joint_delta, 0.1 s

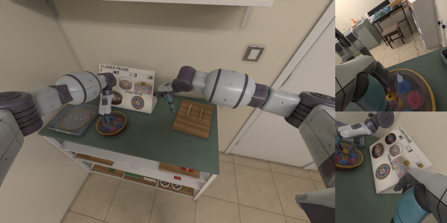R joints 73 46 -74 109 51 -60 34, 678 -87 190, 1 0 -100, 85 52 0, 85, tips 21 -14 152, 22 128 153, 8 54 93. L joints 85 26 -99 52 103 -104 -157, 716 270 67, 0 1 -100, 100 -6 0, 16, tips 21 -40 152, 33 -76 154, 8 -77 153. Torso joints 554. Base. Head -9 48. Camera 126 -13 733, 67 -11 -74, -16 -99 0

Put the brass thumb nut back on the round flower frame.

R500500500500500500500501t501500500i500502500m500500500 L500500500501500500501503t500502500i500498500m500498500 B500500500
